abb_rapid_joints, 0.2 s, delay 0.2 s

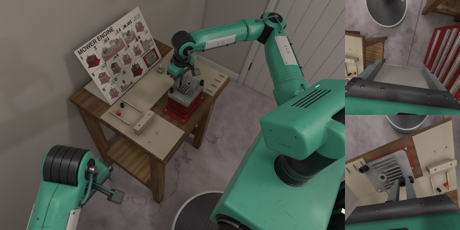R joints 97 56 -91 114 -85 92 -111, 527 -261 187, 0 1 -100, 18 98 1, 16. L joints 110 65 -80 124 -66 108 -116, 420 299 329, 0 0 -100, 0 100 0, 110. Torso joints 648. Base. Camera 181 337 971, 29 -47 -83, -82 -58 4
T_ROB_R: MoveAbsJ [96.8,55.5,-91.5,113.9,-84.8,91.6,-111.2], vmax, fine, tool0;
T_ROB_R: g_MoveTo 16.0;
T_ROB_L: MoveAbsJ [110.2,65.0,-80.4,124.3,-66.4,107.5,-116.2], vmax, fine, tool0;
T_ROB_L: g_MoveTo 110.0;
Set_torso [648.2];
Set_base [0.0,0.0,0.0];

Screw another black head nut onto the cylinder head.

T_ROB_R: MoveAbsJ [93.3,62.8,-90.0,107.5,-87.8,91.9,-158.3], vmax, fine, tool0;
T_ROB_R: g_MoveTo 0.1;
T_ROB_L: MoveAbsJ [109.4,65.4,-80.8,124.9,-67.3,106.8,-116.4], vmax, fine, tool0;
Set_torso [656.2];
Set_base [0.1,0.0,0.0];
